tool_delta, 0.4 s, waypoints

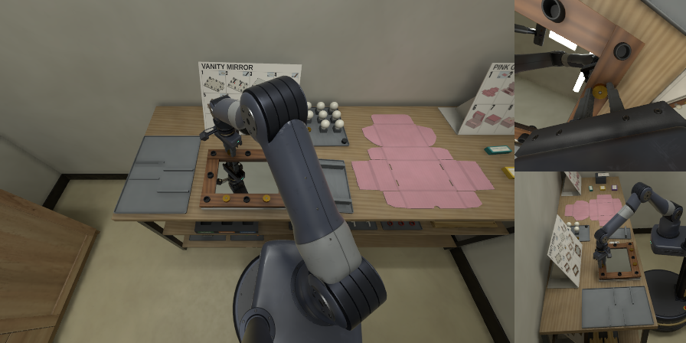R -111 657 509, 0 100 0, -70 0 71, 26. Base. Camera 1515, 0 85 53, 100 0 0

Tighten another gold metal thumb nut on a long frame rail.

R499500499500500605487 B500500500
